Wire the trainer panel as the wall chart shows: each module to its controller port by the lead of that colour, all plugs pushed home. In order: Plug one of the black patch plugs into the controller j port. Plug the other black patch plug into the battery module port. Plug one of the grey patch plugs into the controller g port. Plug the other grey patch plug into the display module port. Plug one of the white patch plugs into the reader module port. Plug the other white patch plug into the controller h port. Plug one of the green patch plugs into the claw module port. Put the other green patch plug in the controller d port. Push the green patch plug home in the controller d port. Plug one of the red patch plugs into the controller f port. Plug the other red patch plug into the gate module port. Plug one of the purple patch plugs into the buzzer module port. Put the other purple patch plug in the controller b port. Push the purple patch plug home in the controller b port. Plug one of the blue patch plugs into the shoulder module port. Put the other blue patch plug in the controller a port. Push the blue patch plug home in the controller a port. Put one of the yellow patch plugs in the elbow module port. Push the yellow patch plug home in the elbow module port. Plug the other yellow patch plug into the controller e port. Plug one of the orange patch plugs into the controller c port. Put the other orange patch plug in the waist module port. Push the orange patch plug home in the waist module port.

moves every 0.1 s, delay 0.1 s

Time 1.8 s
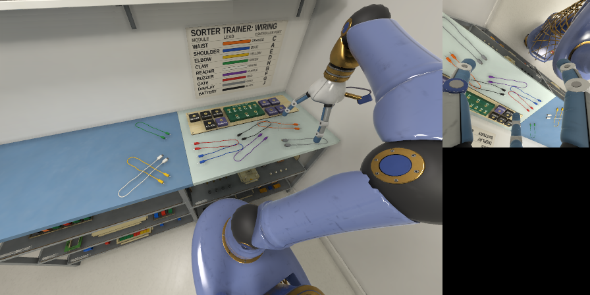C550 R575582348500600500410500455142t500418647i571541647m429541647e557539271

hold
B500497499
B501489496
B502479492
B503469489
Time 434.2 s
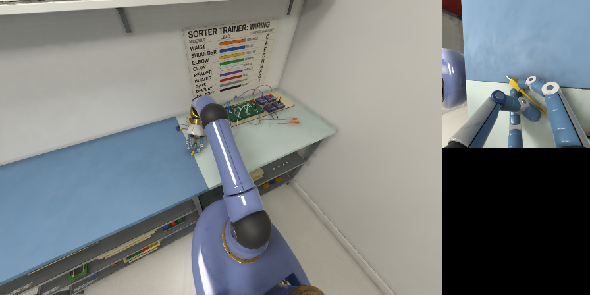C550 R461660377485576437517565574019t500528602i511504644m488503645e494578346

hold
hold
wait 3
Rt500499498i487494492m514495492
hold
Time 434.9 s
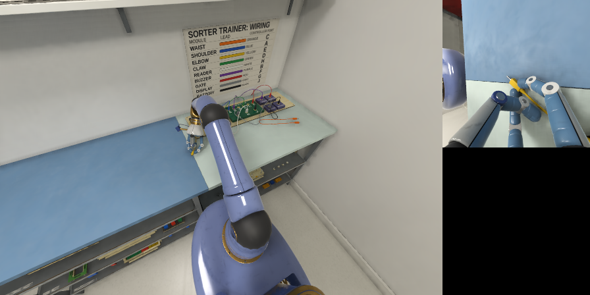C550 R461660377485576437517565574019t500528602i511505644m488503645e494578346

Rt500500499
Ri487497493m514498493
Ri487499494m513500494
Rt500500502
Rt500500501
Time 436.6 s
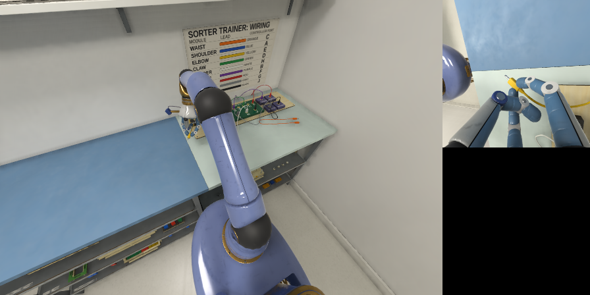C550 R460629382492595468519533593018t500528602i511502643m489501644e495556329

R499473506520498496500
R499474506520498496500
R498474506519498496500
R498474506519499497500
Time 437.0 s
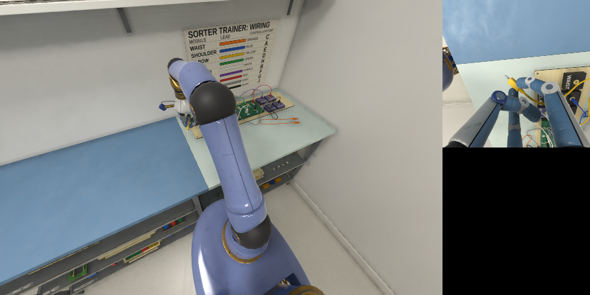C550 R460618385498600496517504598018t500528602i511502643m489501644e496546316

R498475507520499497500
R499475508520498497500
R498474508520498497500
R497473507520498497500
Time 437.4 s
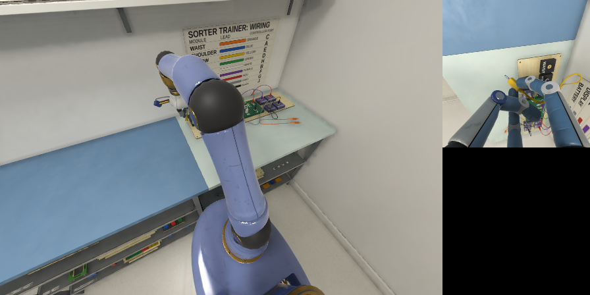C550 R459608389502597524514476596018t500528602i511502643m489501644e498540305

R497473507520498498500
R498474508520498498500
R498475509520498498500
R497475508520498498500
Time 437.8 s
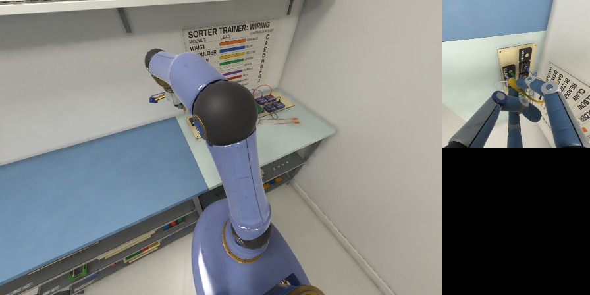C550 R458596393503586551511449585018t500528602i511502643m489501644e502536296

R498475507520499498500
R498475506520499498500
R498470507519498499500
R498466509518498499500
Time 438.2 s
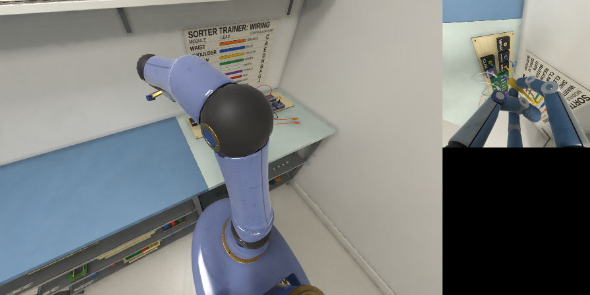C550 R457585396504568573507427568018t500528602i511502643m489501644e506533289

R499467508513499499500
R499473506
R500484503502500500500
hold
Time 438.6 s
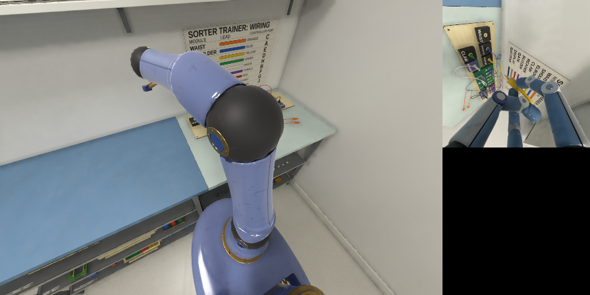C550 R456572400503557582506418557018t500528602i511502643m489501644e508533287

R500499500501500500500
R500500500
hold
hold
B500495500
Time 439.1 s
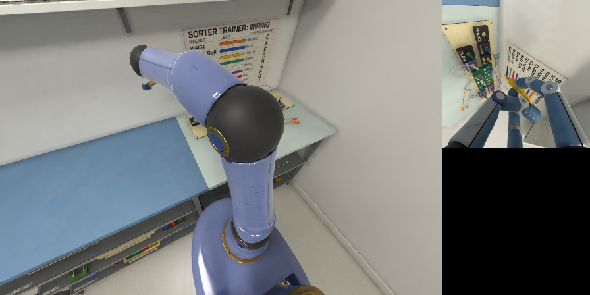C550 R456571400503556583506417556018t500528602i511502643m489501644e508533287

B500486500
B500476500
B500467501
B500458501
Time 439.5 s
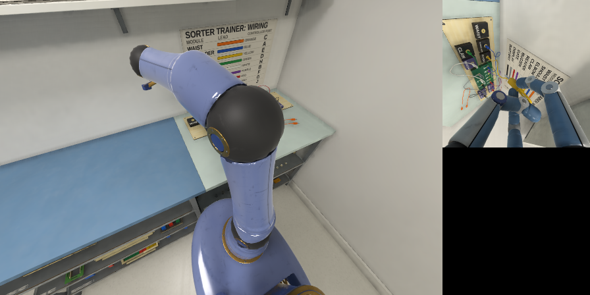C550 R457571400503556583506417556018t500528602i511502643m489501644e508533287

B500451501
B500446501
B500443501
B500441500
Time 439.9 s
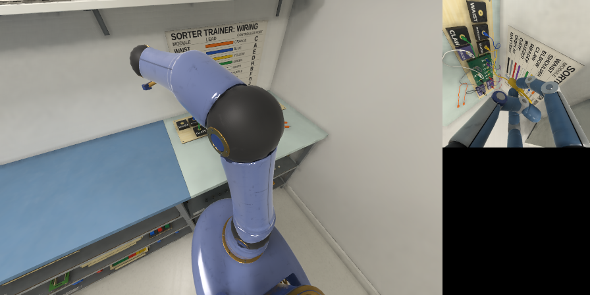C550 R457571400503556583506417556018t500528602i511502643m489501644e508532287

B500440500
B500442501
B499447501
B499453501
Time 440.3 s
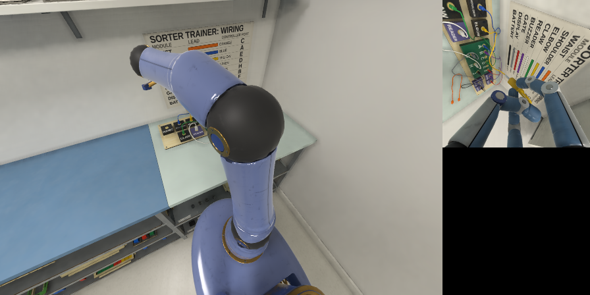C550 R456571400503556583506417556018t500528602i511502643m489501644e508533286

B500459501
B500467500
B500477500
B500488500
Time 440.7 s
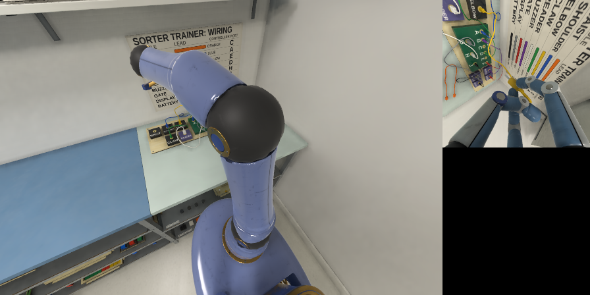C550 R456572400503556583506417556018t500528602i511502643m489501644e508533286

hold
hold
hold
hold
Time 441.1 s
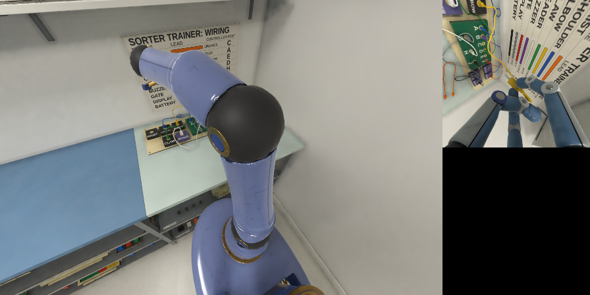C550 R457571400503556583506417556018t500528602i511502643m489501644e508532287

hold
hold
R506501511
R513503523
R518508536
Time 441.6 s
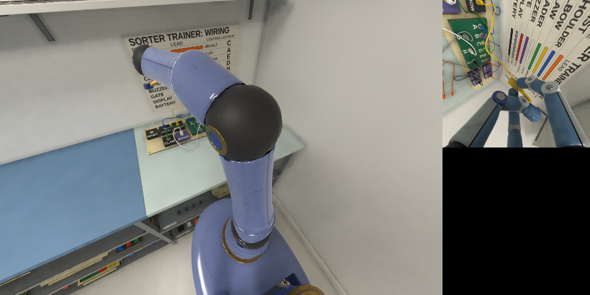C550 R458572403503556583506417556018t500528602i511502643m489501644e508533287

R521512543
R521516546
R520518546
R519518545
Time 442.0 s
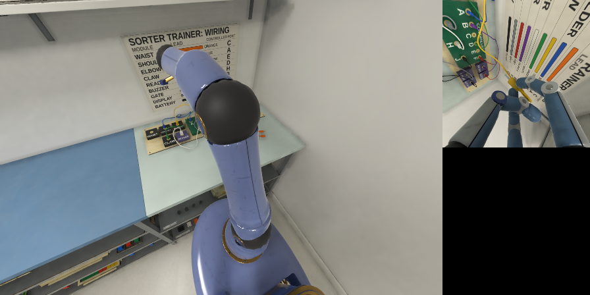C550 R466578420503556582506418556018t500528602i511502643m489501644e503535296

R519518545
R520518544
R521520544501500500500
R521523544
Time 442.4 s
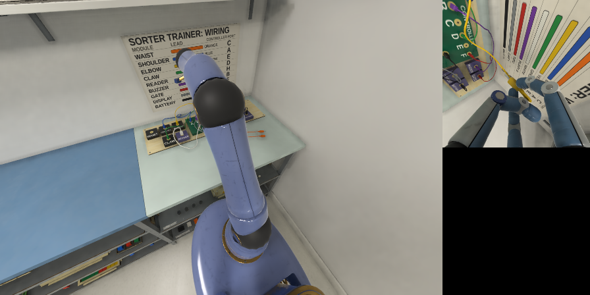C550 R474585439503557582506418556018t500528602i511502643m489501644e499541310

R520525543
R521526542
R521527539
R519534528
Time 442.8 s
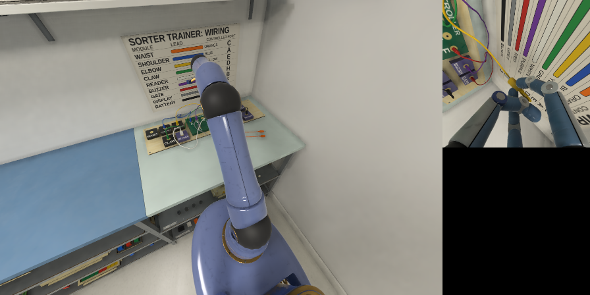C550 R483596457504556582506418556018t500528602i511502643m489501644e500551325

R515541515
R509544495
R502544480
R498544475
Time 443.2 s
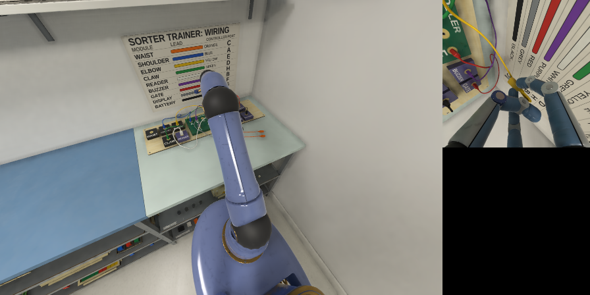C550 R488613460503556583506417556018t500528602i511502643m489501644e500557332

R496546479
R496543486
R497537491
R499531494
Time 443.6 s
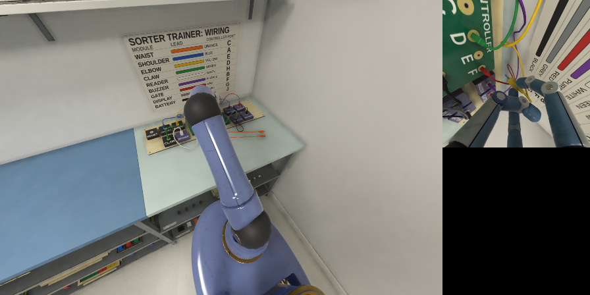C550 R487631453503556583506417555018t500528602i511502643m489501644e488559329

R499527496
R498520498
R498514500
R499510500
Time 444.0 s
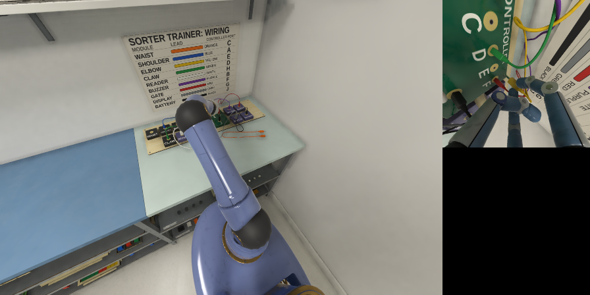C550 R486642452503556583506417556018t500528602i511502643m489501644e481565330

R500507500
hold
hold
hold
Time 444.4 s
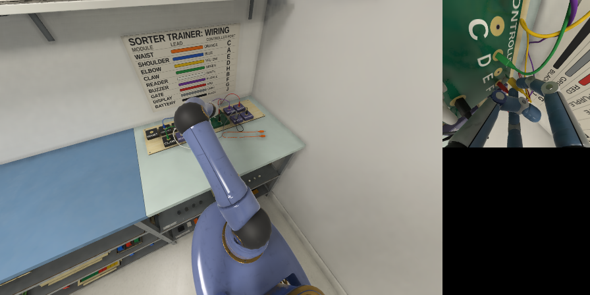C550 R486644452503556583506417556018t500528602i511502643m489501644e480567331

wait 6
Ri486496492m515497492
hold
hold
Ri486497492m515499492
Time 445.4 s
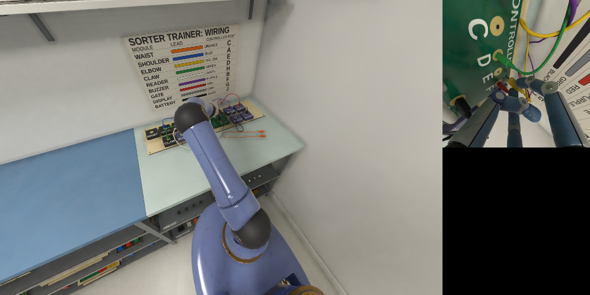C550 R486644452503556583506417556018t500528602i511501643m489500644e480567331

Rt500500498
Rt500499497
hold
hold
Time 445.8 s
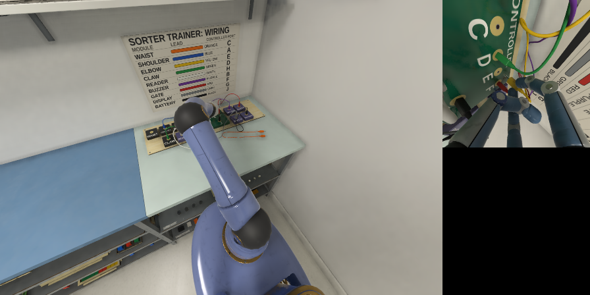C550 R486644452503556583506417556017t500527599i511501643m489499643e480567331

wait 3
R501502499500500498500
R501504498500500497500
R501505498501500496500
R501504499501500496500
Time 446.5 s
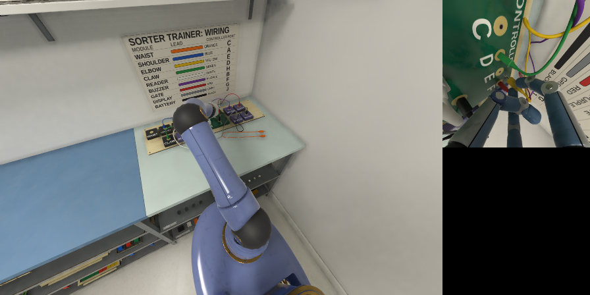C550 R486645451504556583504417556017t500527599i511501643m489499643e478568330

hold
hold
R500500500
hold
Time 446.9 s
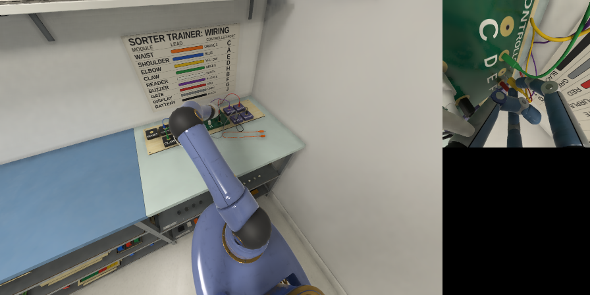C550 R486646451506555583501416555017t500527599i511501642m489499643e476570330

hold
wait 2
R500501500500500499500
R500501501500500498500
R500502501
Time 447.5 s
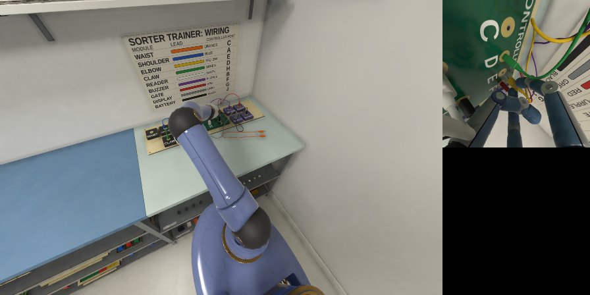C550 R486646451507555583500416555017t500527599i511501642m489499643e475570330

hold
R500503500
R500504500
R500504500
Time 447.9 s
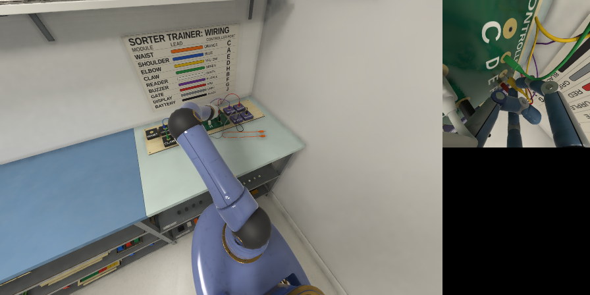C550 R486647451507555583500417555017t500527599i511501643m489499643e475571330

R501504500
R501504500501500499500
hold
hold
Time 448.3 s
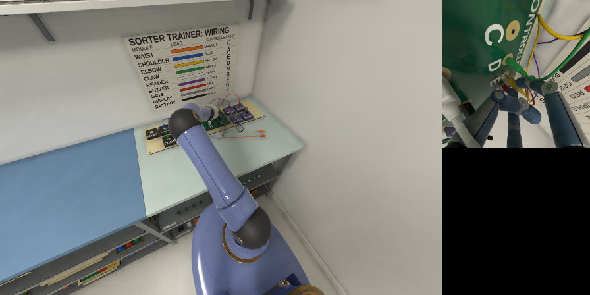C550 R486648451507555583501417555017t500527599i511501642m489499643e474572330

hold
Ri489499497m513499495
Rt500500499i485497492m515498492
hold
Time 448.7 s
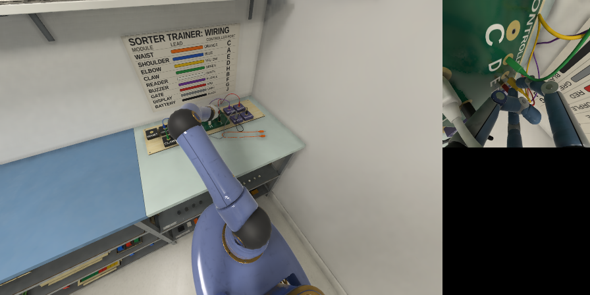C550 R486648451507555583500416555017t500527599i512502643m489500644e474572330

hold
Rt500500501
hold
Rt500501502
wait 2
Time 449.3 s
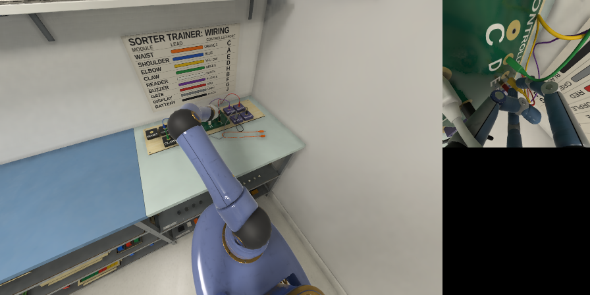C550 R486648451507555583500416555017t500527600i511502643m489499643e474572330

R500502500496500499500
R500502500491500500500
R500501500489500500500
R500500501489500500500
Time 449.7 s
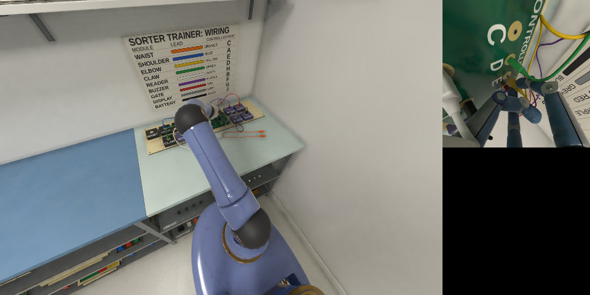C550 R486649451507561579500421561018t500528600i511502643m489499643e479569332

R500499501489500501500
R500499501489500501500
R500498501
R500499500497500500500
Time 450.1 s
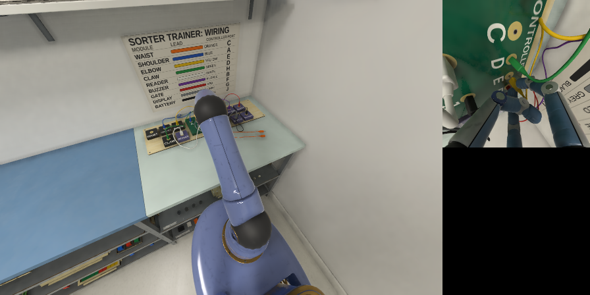C550 R486649451507572569501431572018t500528600i511502643m489499643e493566337

hold
R500500500499499501500
hold
R500500500500500500500
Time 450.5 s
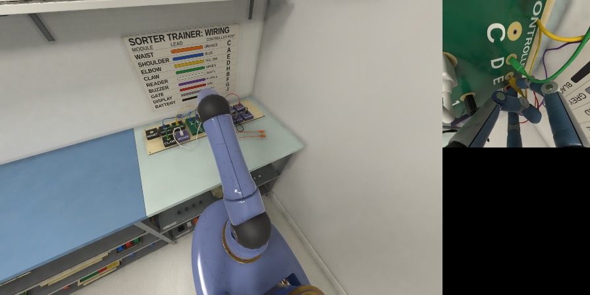C550 R486649451507573568501432573018t500528600i511502643m488499643e495566338

hold
hold
R500502499
R500504499
